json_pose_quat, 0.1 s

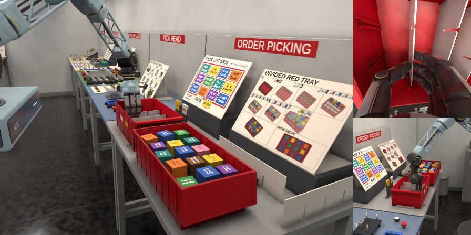R 522 596 93, 2 -13 -99, 15 -98 14, 0, tips 0 -13 176, 30 10 178, 0 10 178, -30 10 178. Base. Camera 380 -726 508, 27 91 -31, 96 -28 2
{"arm": {"position": [0.522, 0.596, 0.093], "rotation": [0.068, 0.995, 0.076, 0.006], "gripper": 0.000, "thumb": [0.000, -0.013, 0.176], "index": [0.030, 0.010, 0.178], "middle": [0.000, 0.010, 0.178], "ring": [-0.030, 0.010, 0.178]}, "base": [0.000, 0.000, 0.000]}

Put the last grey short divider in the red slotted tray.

{"arm": {"gripper": 0.004, "thumb": [0.000, -0.016, 0.176], "index": [0.030, 0.014, 0.178], "middle": [0.000, 0.014, 0.178], "ring": [-0.030, 0.014, 0.178]}}
